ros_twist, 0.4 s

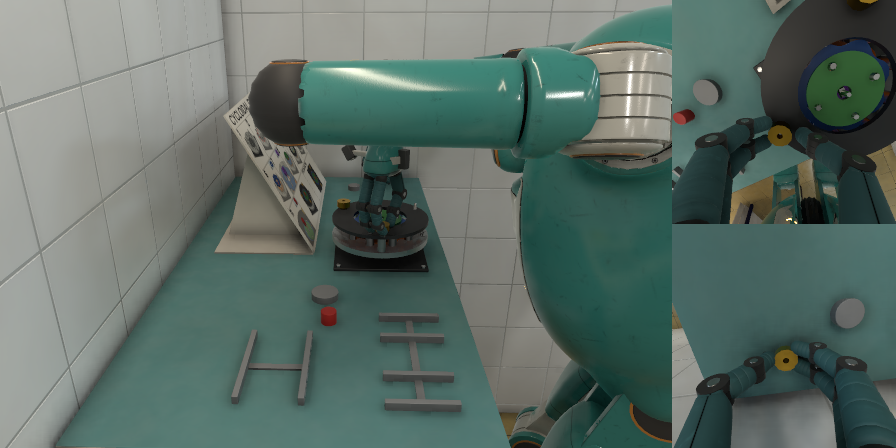R 546 -390 18, 4 2 -100, 93 37 4, 16, tips 0 -17 144, 12 16 146, -12 17 146. L 360 42 92, -3 5 -100, -17 -98 -5, 25, tips 0 21 145, 12 -21 147, -12 -20 146. Base. Camera 41 829 452, 43 -81 -39, -89 -46 0

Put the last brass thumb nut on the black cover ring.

right_twist: {linear: {x: 0.000, y: 0.000, z: 0.000}, angular: {x: 0.00, y: 0.00, z: 0.00}}
right_gripper: {position: 0.001}
right_thumb: {thumb_x: 0.000, thumb_y: 0.000, thumb_z: 0.000}
right_index: {index_x: 0.000, index_y: 0.000, index_z: 0.000}
right_middle: {middle_x: 0.000, middle_y: 0.000, middle_z: 0.000}
left_twist: {linear: {x: 0.005, y: 0.001, z: 0.003}, angular: {x: 0.04, y: -0.03, z: 2.22}}
left_gripper: {position: 0.026}
left_thumb: {thumb_x: 0.000, thumb_y: 0.002, thumb_z: 0.003}
left_index: {index_x: 0.000, index_y: 0.000, index_z: 0.000}
left_middle: {middle_x: 0.000, middle_y: 0.000, middle_z: 0.000}
cmd_vel: {linear: {x: 0.000, y: 0.000}, angular: {z: 0.000}}
